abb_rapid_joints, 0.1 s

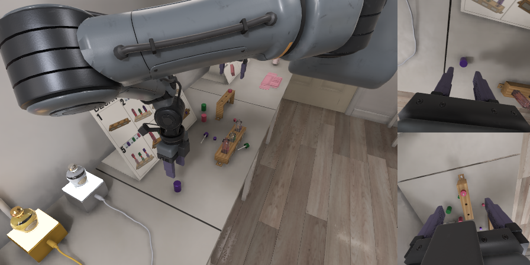R joints 91 66 -114 120 -69 -11 -127, 366 -334 982, 0 1 -100, -100 2 0, 94. L joints 86 50 -124 122 -58 -21 -23, 323 246 913, 0 0 -100, 1 -100 0, 46. Torso joints 616. Camera 46 624 1440, 35 -68 -64, -89 -46 0
T_ROB_R: MoveAbsJ [91.2,66.5,-114.1,120.0,-69.2,-10.5,-127.3], vmax, fine, tool0;
T_ROB_R: g_MoveTo 94.0;
T_ROB_L: MoveAbsJ [85.7,50.1,-123.9,121.9,-58.3,-21.0,-23.0], vmax, fine, tool0;
T_ROB_L: g_MoveTo 45.6;
Set_torso [616.4];

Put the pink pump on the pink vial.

T_ROB_R: MoveAbsJ [92.2,65.6,-115.4,119.7,-69.1,-10.4,-127.9], vmax, fine, tool0;
T_ROB_L: MoveAbsJ [85.6,50.0,-124.0,121.8,-58.2,-21.1,-23.1], vmax, fine, tool0;
Set_torso [617.3];
